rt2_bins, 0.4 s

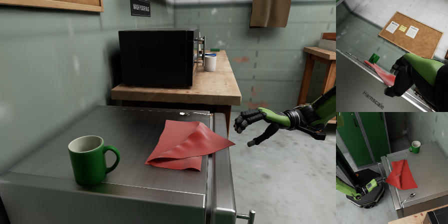R 271 -366 23, 74 22 -63, 61 17 78, 50, tips 15 15 125, 21 79 125, 4 80 125, -13 80 122. Camera 389 282 354, 18 -91 -37, -98 -19 -2

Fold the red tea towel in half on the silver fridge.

0 125 128 122 135 98 117 123 128 128 128 128 128 128 128 128 128 128 128 128
